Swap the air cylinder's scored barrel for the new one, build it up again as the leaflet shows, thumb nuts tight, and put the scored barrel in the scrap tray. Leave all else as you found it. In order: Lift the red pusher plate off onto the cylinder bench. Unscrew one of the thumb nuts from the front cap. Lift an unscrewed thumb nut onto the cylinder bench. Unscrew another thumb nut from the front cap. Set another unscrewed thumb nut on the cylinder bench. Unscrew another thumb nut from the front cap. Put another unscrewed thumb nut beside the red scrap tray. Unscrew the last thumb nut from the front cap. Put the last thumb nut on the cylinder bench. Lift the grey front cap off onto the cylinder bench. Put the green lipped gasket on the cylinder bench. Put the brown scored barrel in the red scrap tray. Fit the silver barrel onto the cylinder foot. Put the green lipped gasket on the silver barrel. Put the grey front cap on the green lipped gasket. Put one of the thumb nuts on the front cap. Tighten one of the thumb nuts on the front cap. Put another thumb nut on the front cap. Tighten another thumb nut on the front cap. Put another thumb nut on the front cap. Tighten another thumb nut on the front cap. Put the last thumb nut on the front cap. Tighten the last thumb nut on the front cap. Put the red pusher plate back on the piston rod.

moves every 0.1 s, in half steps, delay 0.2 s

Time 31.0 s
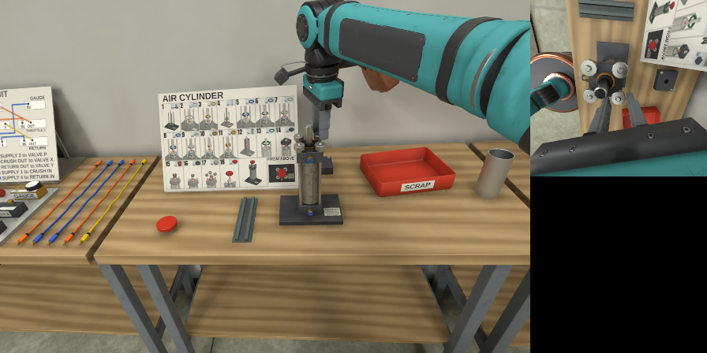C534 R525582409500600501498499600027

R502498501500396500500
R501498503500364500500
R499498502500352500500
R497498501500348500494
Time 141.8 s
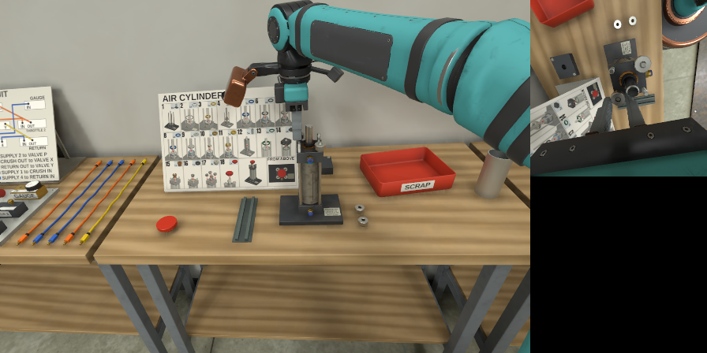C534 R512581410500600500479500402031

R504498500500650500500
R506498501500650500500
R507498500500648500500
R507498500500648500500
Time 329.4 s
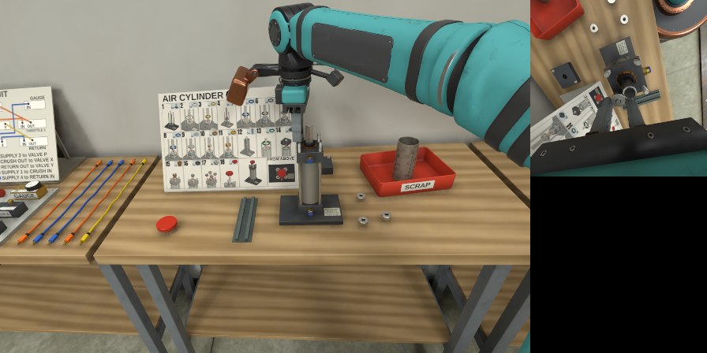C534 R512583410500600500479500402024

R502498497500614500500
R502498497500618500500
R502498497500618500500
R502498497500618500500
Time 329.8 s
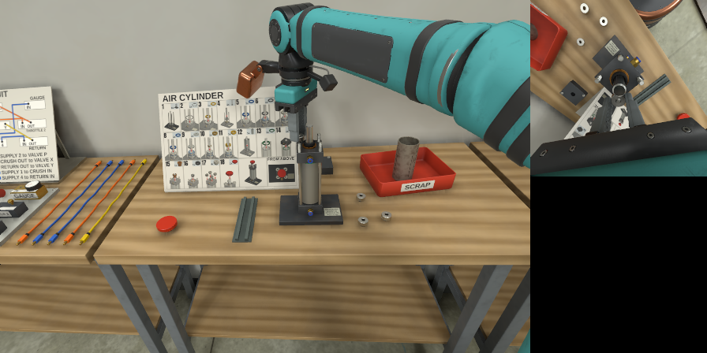C534 R512583410500600500432500427024

R502498497500612500500
R502498497500582500500
hold
hold
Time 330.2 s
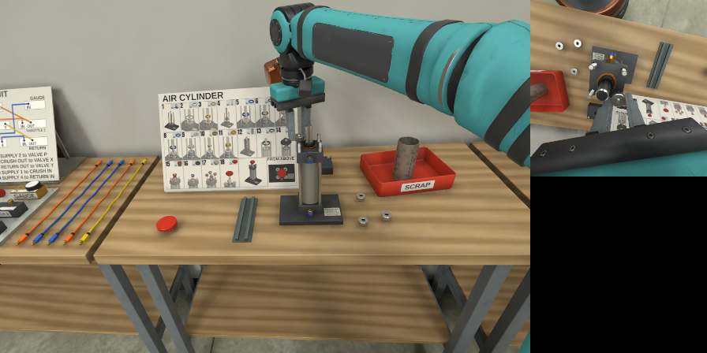C534 R513583410500600500402500481024

hold
hold
R500498496500502500500
hold
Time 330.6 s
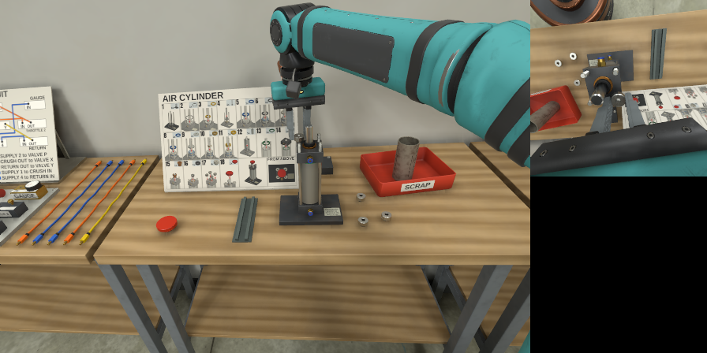C534 R513583410500600500400500494024

hold
hold
R500498496500500500510
R500498496500500500505
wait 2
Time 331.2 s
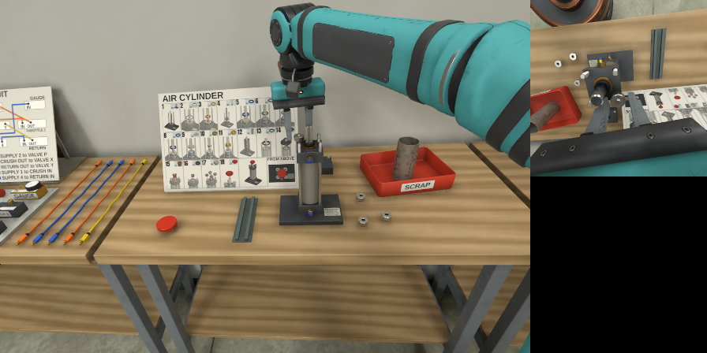C534 R513583410500600500400500494034

R501498498500482500500
R501498498500446500500
R501498498500414500500
R501498498500392500500
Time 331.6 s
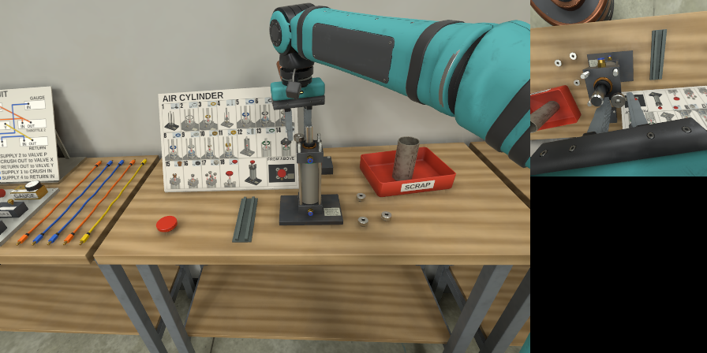C534 R512583410500600500401500485029

R501498498500386500500
R499496497500384500500
R500496496500384500500
R500498496500384500500
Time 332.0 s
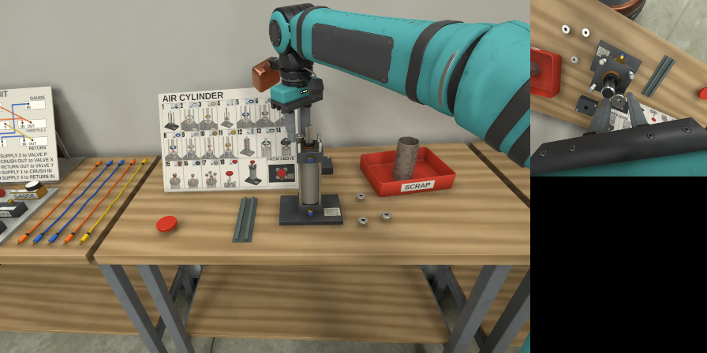C534 R512583410500600500428500431029

R502498497500402500500
R501498498499438502500
R501498498499470502500
hold
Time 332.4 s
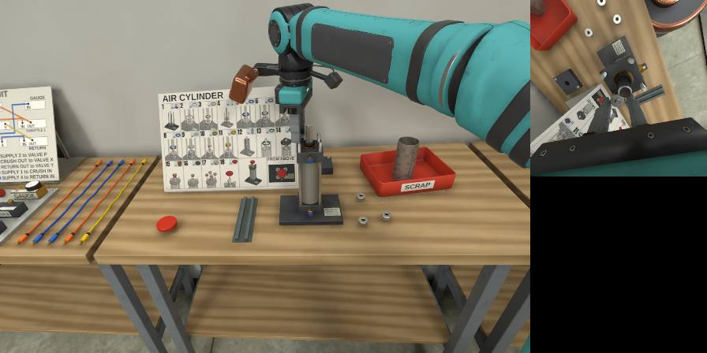C534 R512583410500600500476500403029

R501498498500498500471
hold
hold
hold
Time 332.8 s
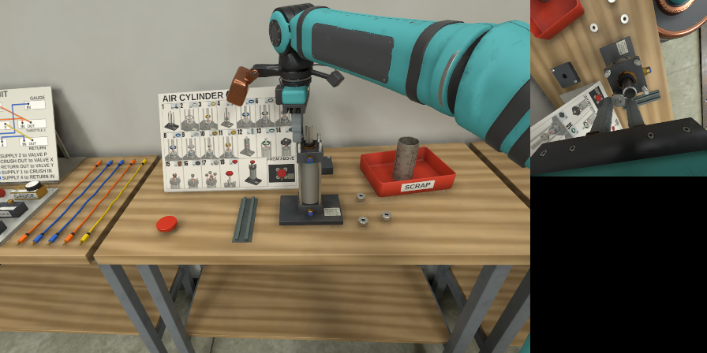C534 R512583410500600500480500402022

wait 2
R502498497500536500500
R501498498500574500500
R501498498500604500500
R502496497500614500500
R502496497500616500500
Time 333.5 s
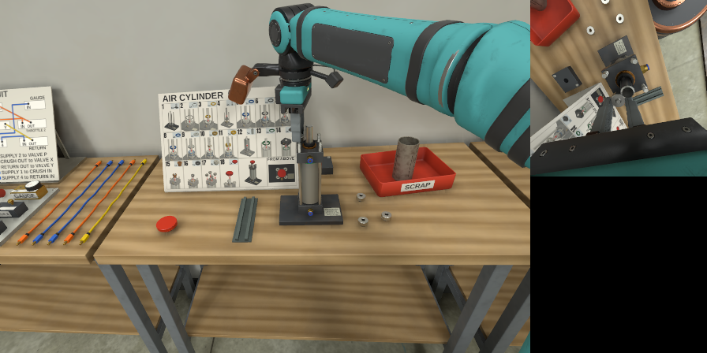C534 R512583410500600500459500409022

R502496497500618500500
R502496497500618500500
R502496497500614500500
R502496497500584500500
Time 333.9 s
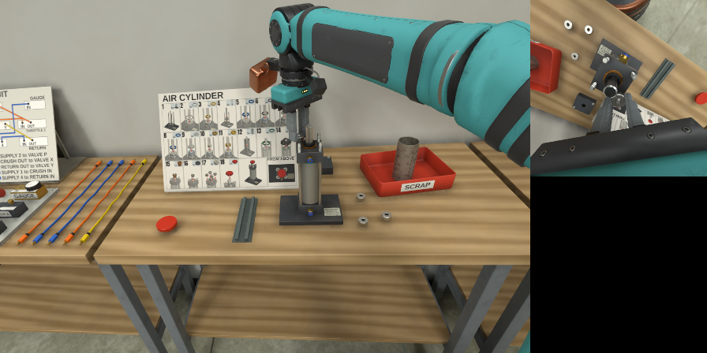C534 R513583410500600500413500451022

R502496497500550500500
hold
hold
hold
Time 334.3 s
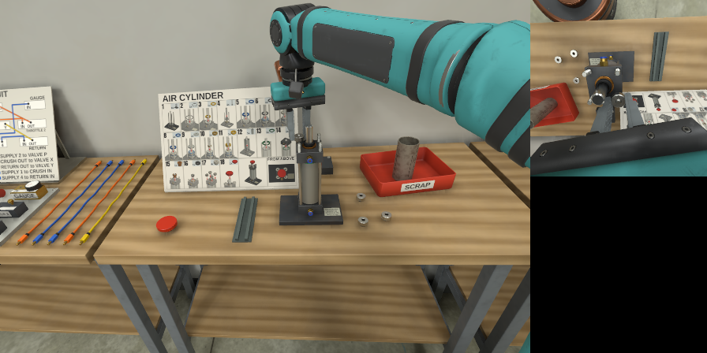C534 R513583410500600500400500491023

hold
hold
hold
hold
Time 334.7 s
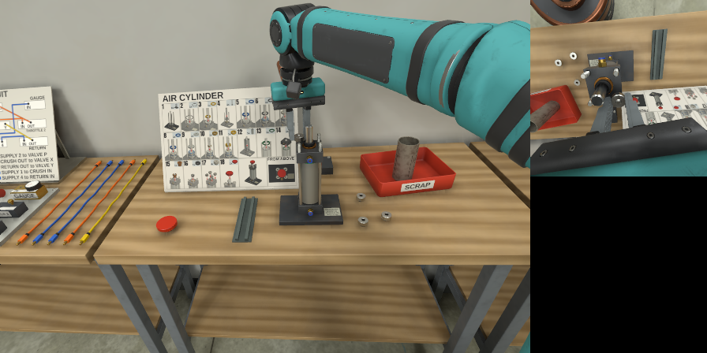C534 R513583410500600500400500493023

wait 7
R501496498500502500510
R501496498500502500506
hold
hold
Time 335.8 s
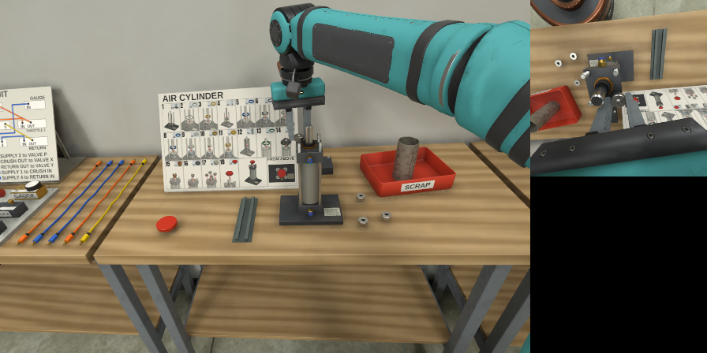C534 R513583410500600500400500494029

R501500498500482500500
R499498497500446500500
R499498497500414500500
R499498497500394500500
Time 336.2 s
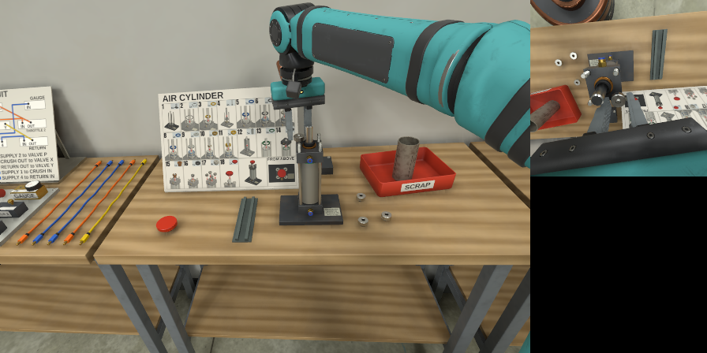C534 R513583410500600500401500485029

R501498498500386500500
R502498497499384502500
R502498497499382502500
R502498497499384502500
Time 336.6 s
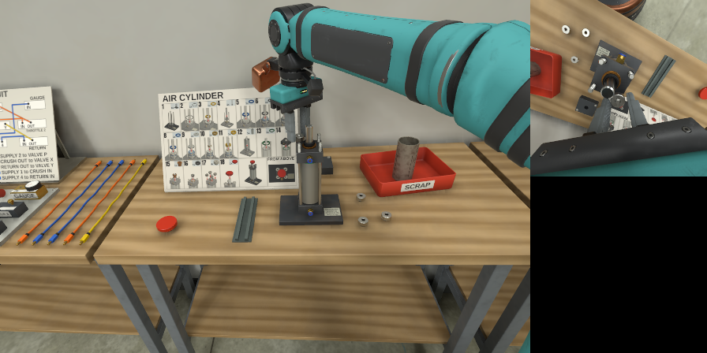C534 R512583410501600500428501431029

R501498498500402500500
R501498498500438500500
hold
hold
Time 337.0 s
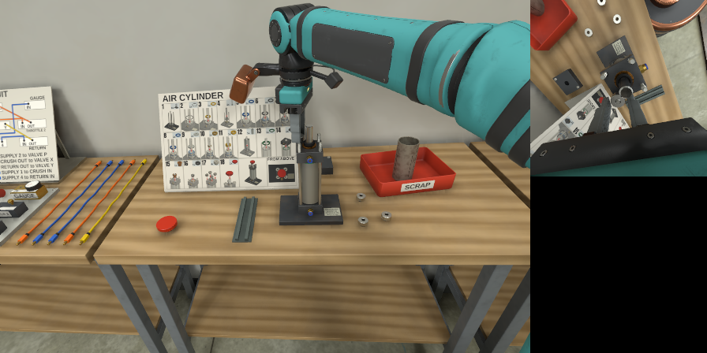C534 R512583410500600500476500403029

R501496498500498500471
hold
hold
hold
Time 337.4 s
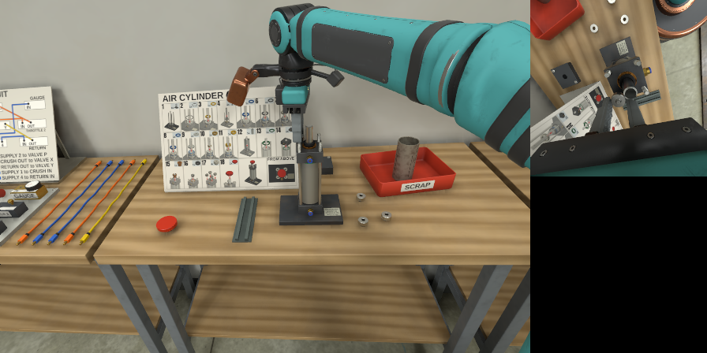C534 R512583410500600500480500402024

hold
hold
hold
hold
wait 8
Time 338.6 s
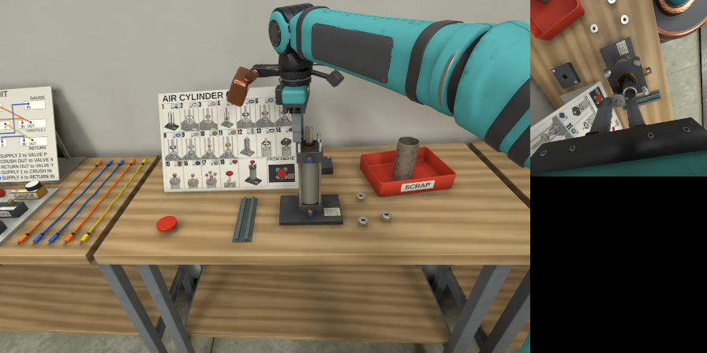C534 R512583410500600500480500402024

hold
R501496498500536500500
R501496498500574500500
R501496498500604500500
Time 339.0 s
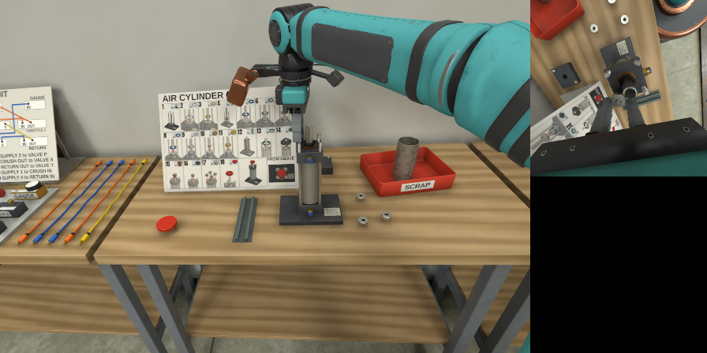C534 R512583410500600500477500403024

R502498497500614500500
R502498497500616500500
R502498497500618500500
R502498497500622500500
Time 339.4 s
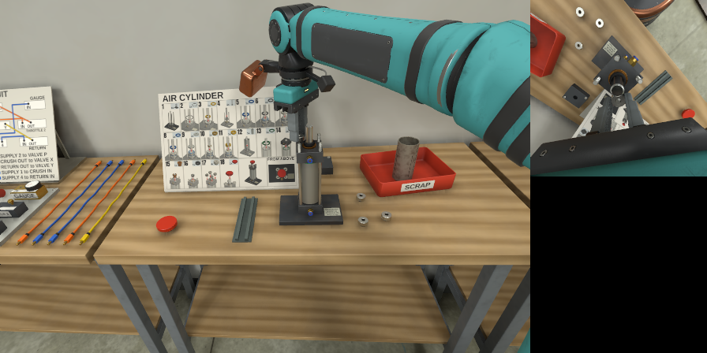C534 R512583410500600500427500431023

R501498498500616500500
R501498498500584500500
R501498498500548500500
hold
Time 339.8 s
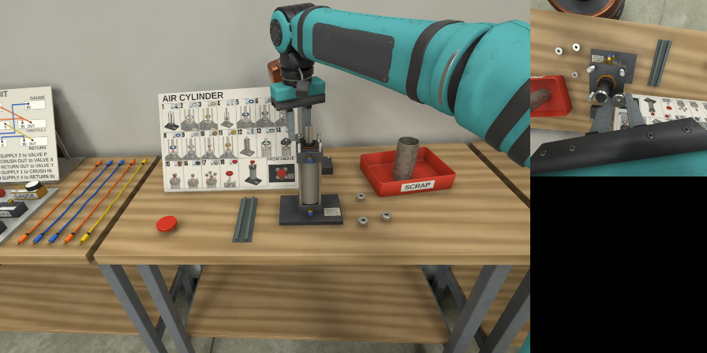C534 R513583410500600500401500486023

hold
hold
hold
hold
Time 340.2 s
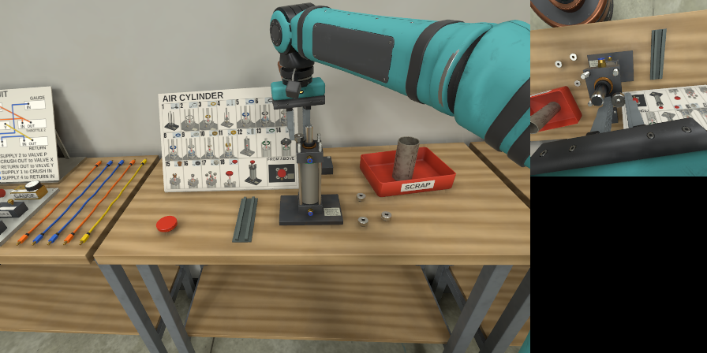C534 R513583410500600500400500494022

hold
hold
hold
hold
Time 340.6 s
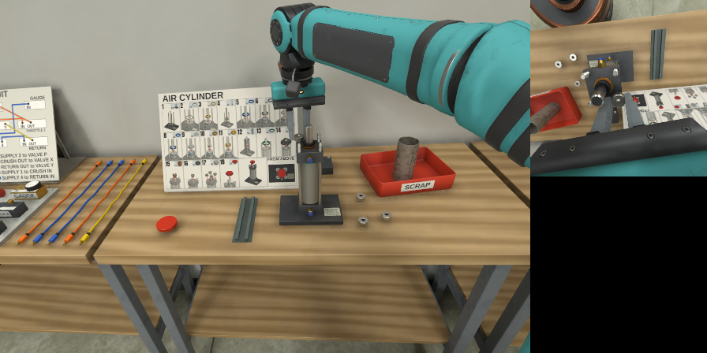C534 R513583410500600500400500495022

hold
R501498498500500500510
R501498498500500500506
hold
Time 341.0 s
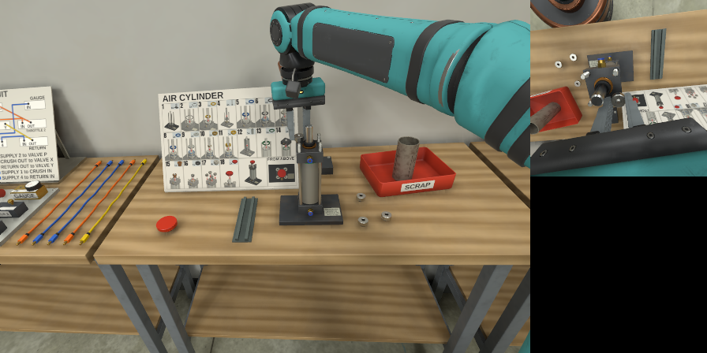C534 R513583410500600499400500495026

hold
R501498498500494500500
R501498498500464500500
R499498497502428501500
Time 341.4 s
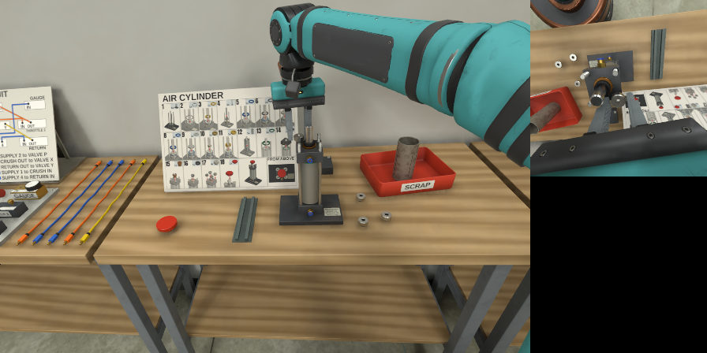C534 R513583410500600499400500494028

R499496497502400501500
R499496497502388501500
R501496498500384500500
R501498498500384500500
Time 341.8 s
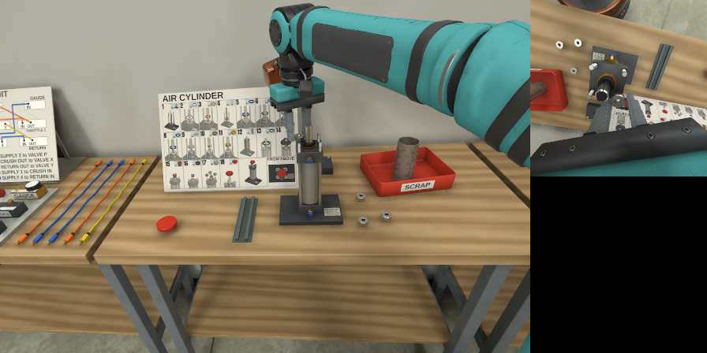C534 R512583410500600500413500450028

R502498497500384500500
R500498496500390500500
R502498497500420500500
R501498498500454500500
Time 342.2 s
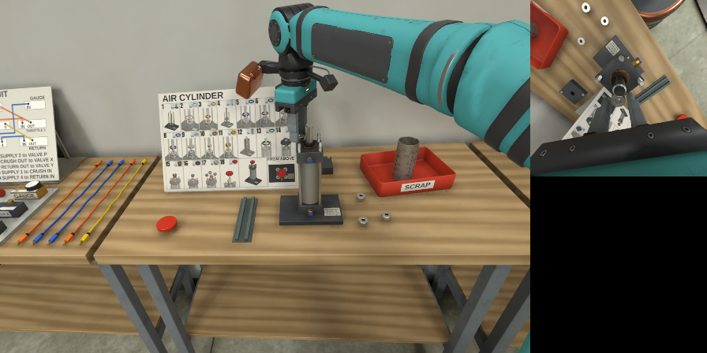C534 R512583410500600500460500408028

hold
R501498498499496502472
hold
hold
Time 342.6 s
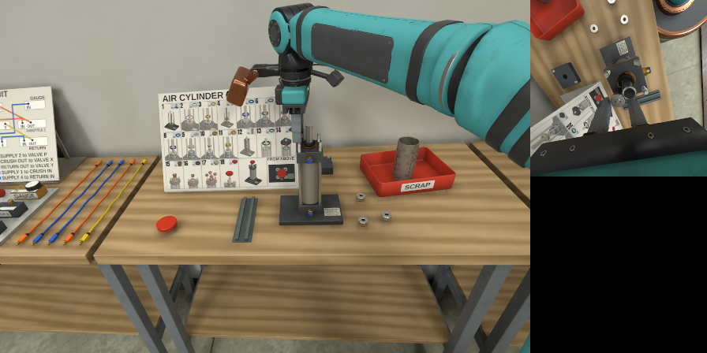C534 R512583410500600500480500402024

R502498497500500500500
hold
hold
hold
hold
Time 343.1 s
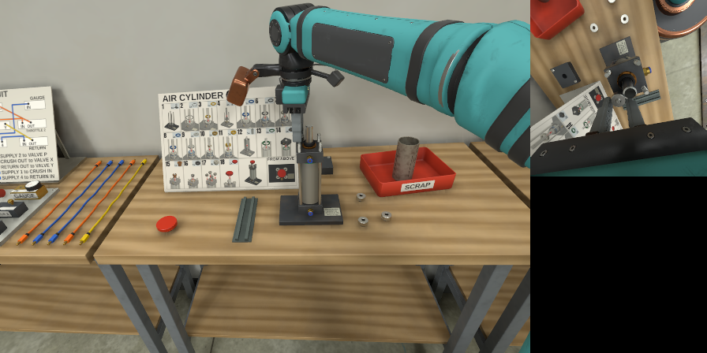C534 R512583410500600500480500402023

hold
hold
hold
hold
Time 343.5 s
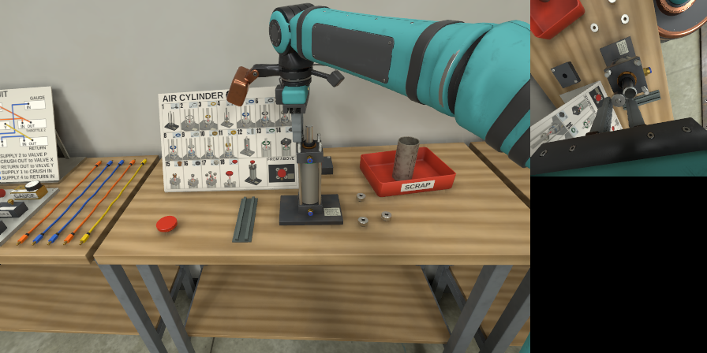C534 R512583410500600500480500402023

hold
hold
hold
hold
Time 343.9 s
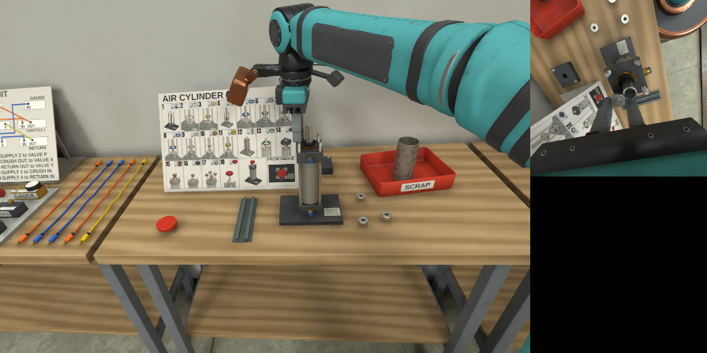C534 R512583410500600500480500402023

R502498497500538500500
R501498498500574500500
R501498498500606500500
R501498498500616500500
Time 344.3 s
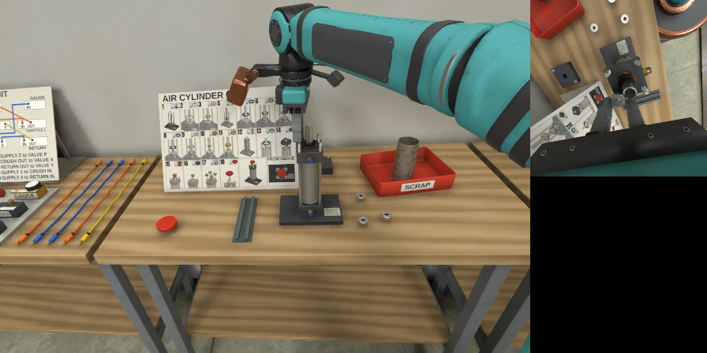C534 R512583410500600500473500404024

R502498497500618500500
R502498497500618500500
R502498497500620500500
R501498498500616500500
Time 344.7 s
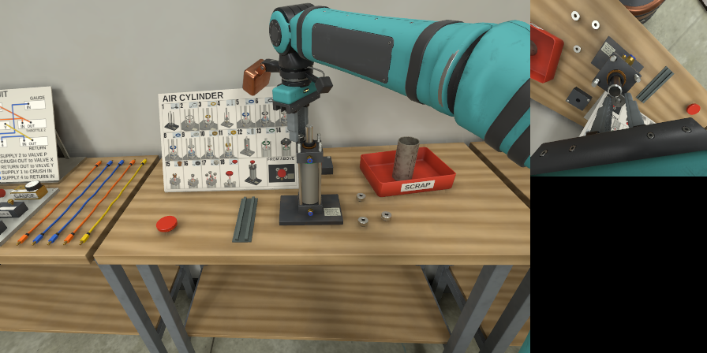C534 R513583410500600500422500437023

R501498498500586500500
hold
hold
hold
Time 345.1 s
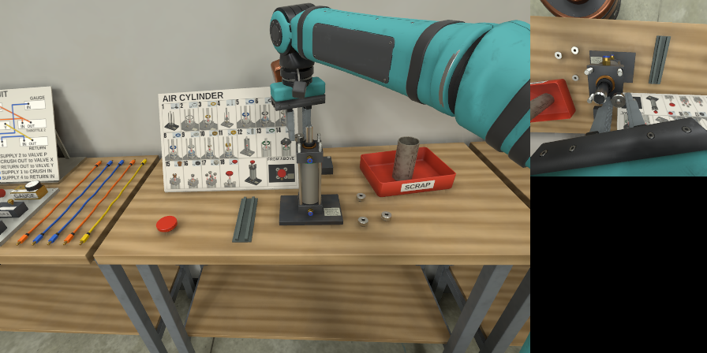C534 R513583410500600500401500490023

hold
hold
hold
hold
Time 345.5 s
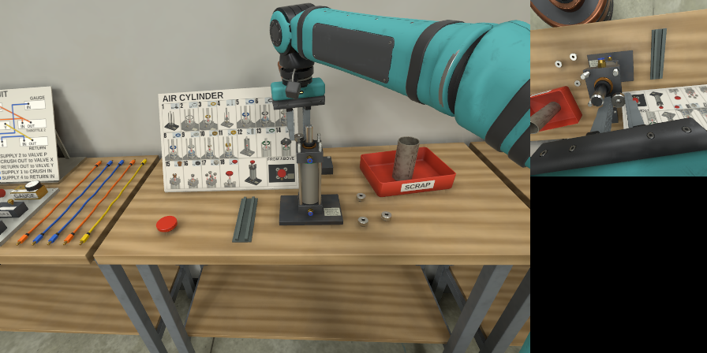C534 R513583410500600500400500495022

hold
hold
hold
hold
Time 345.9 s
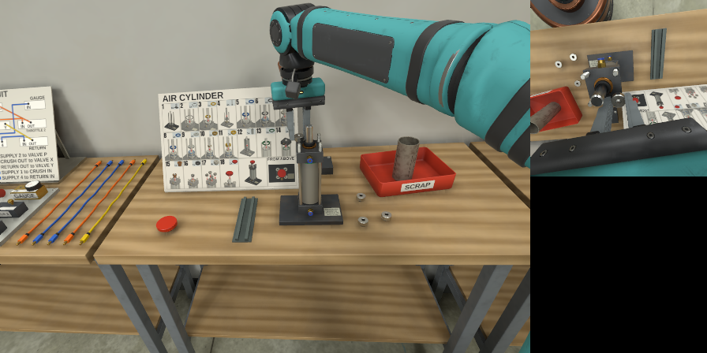C534 R513583410500600500400500495022

hold
hold
hold
hold
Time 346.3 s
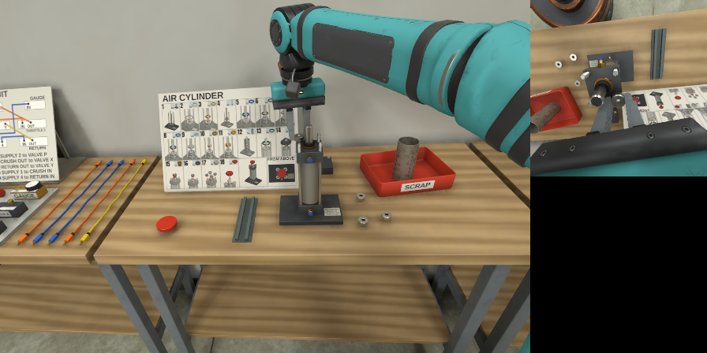C534 R513583410500600500400500495022

R501496498500500500510
R501496498500500500508
hold
R501498498
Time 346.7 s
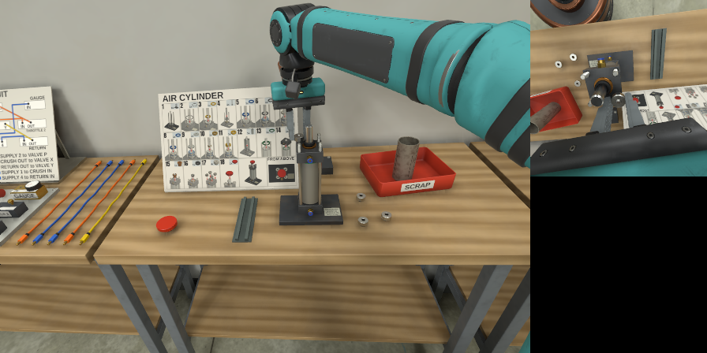C534 R513583410500600500400500495032

hold
hold
hold
hold
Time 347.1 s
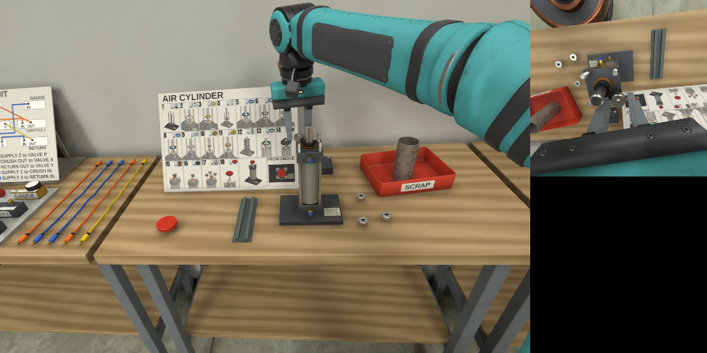C534 R513583410500600500400500495030

hold
R502474497
R502450497
R502432497
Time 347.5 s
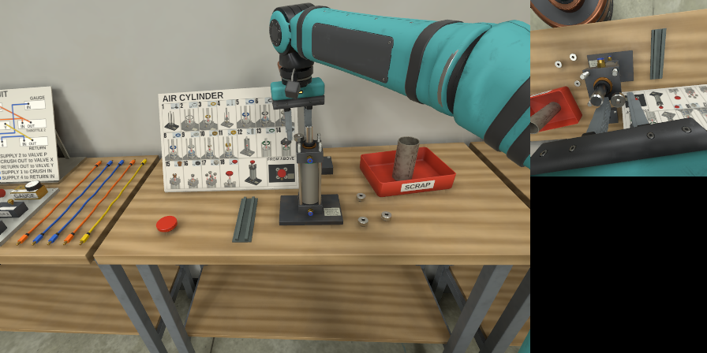C534 R513583410500600500400500495030

R505430496500500500506
R522440487
R544450473500502500500
R574462453500504500500
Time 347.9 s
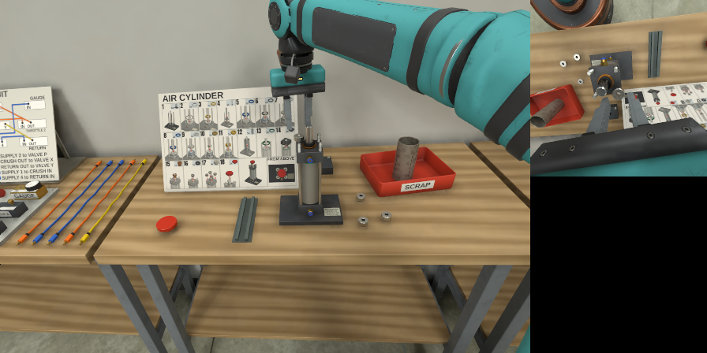C534 R513573410500600500400500495036

R598478437500506500500
R612504429500506500500
R613534427500506500500
R604564434500506500500
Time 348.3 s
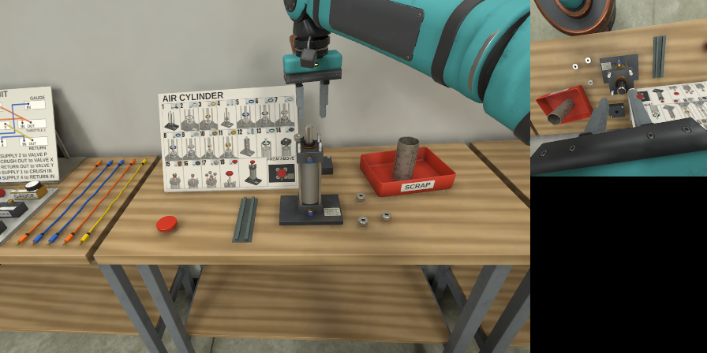C534 R524568403500600500400500497036

R590590442501508498500
R573612455501508498500
R557624462501508498500
R542634472500506500500
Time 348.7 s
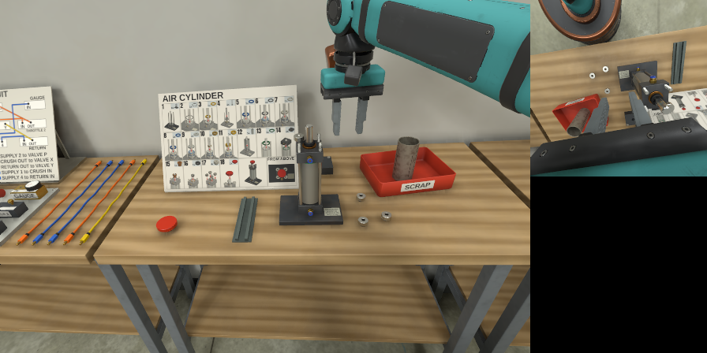C534 R540578393500600500400500501036

R532638477500506500500
R522638483500506500500
R516632489501506498500
R510612492
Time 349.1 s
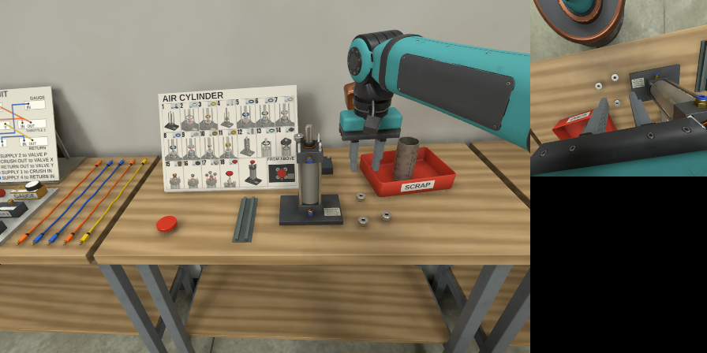C534 R547600388500600500400500504036

R505586496501504498500
R502552497
hold
hold
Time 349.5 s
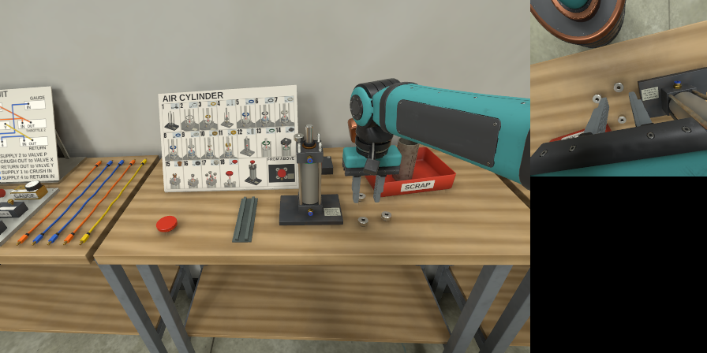C534 R549618387500600500400500507036

hold
hold
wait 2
R499514497
R499532497
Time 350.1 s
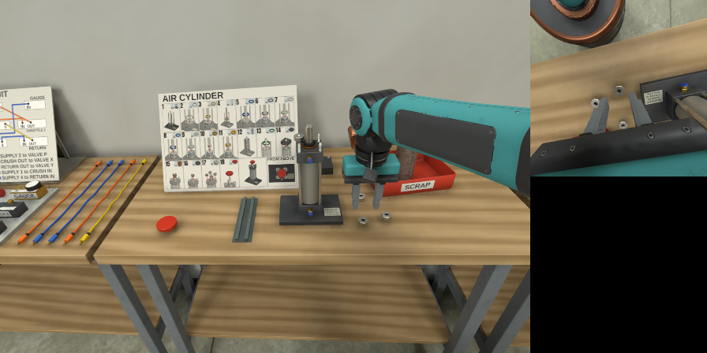C534 R549620387501600500400501508036

R499550497
R499558497
R502554497
R501542498
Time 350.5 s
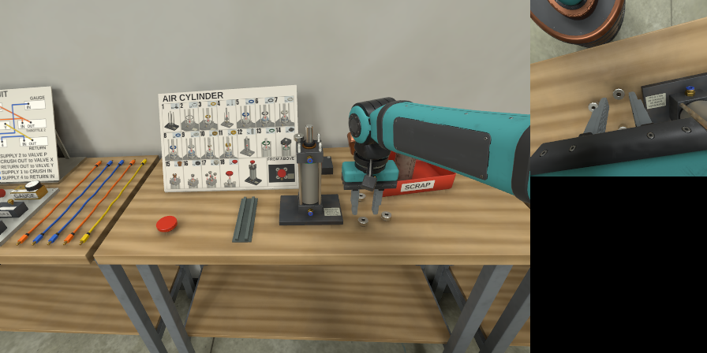C534 R549627387501600500400501507036

R502526497
hold
hold
R501500498502500501464
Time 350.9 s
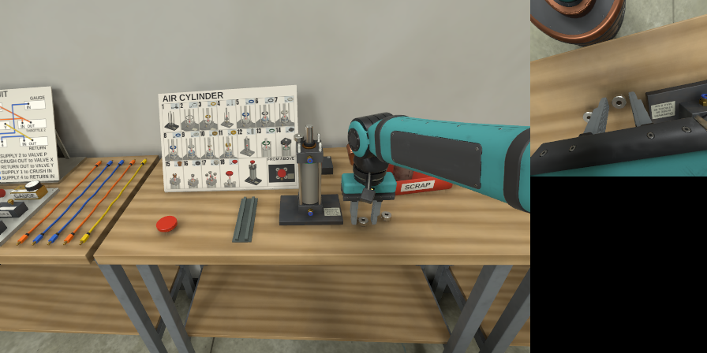C534 R549632387501600500400501507036

hold
hold
hold
hold
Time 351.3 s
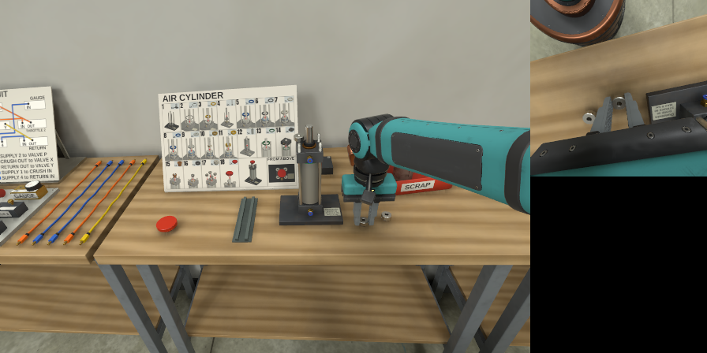C534 R549632387500600500400500508022

hold
R499476497
R499454497500498500500
R499438497500486500500
R500434500500472500500
R500434500500462500500
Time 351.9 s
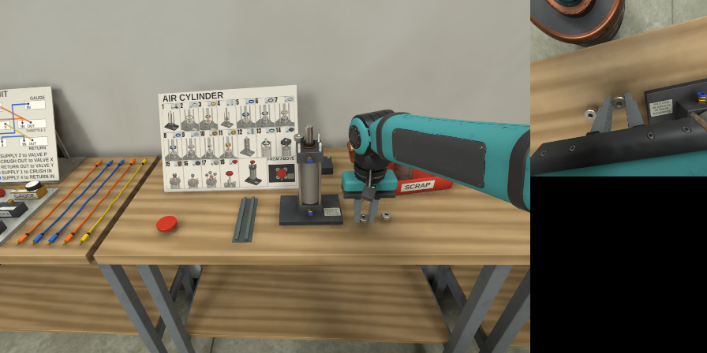C534 R549627387500600500400500506022

R499432502500454500500
R498430499500452500500
R498430499500450500500
R496430500500450500500
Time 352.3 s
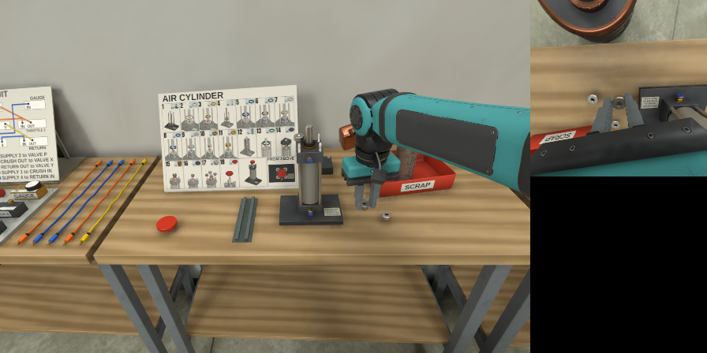C534 R549617387500600500402500482022

R496430500499450502500
R495430501499452502500
R493430500500452500500
R492430502500452500500
